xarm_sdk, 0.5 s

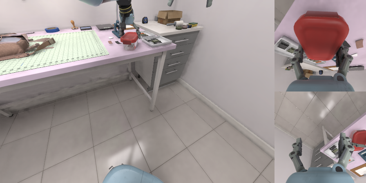R 633 1 212, -4 0 -100, 0 100 0, 104. L 770 284 52, 38 1 -92, -11 99 -3, 95. Camera 150 26 235, 66 23 -72, 33 -95 0
right.set_servo_cartesian([633.0, 0.8, 211.9, 179.7, -2.1, 180.0])
right.set_gripper_position(850)
left.set_servo_cartesian([769.9, 283.6, 51.6, -178.1, 22.4, -172.9])
left.set_gripper_position(775)

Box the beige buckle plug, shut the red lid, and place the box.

right.set_servo_cartesian([633.1, 1.1, 211.9, 179.8, -2.2, 180.0])
left.set_servo_cartesian([770.4, 283.7, 50.9, -178.1, 22.3, -172.9])
left.set_gripper_position(850)
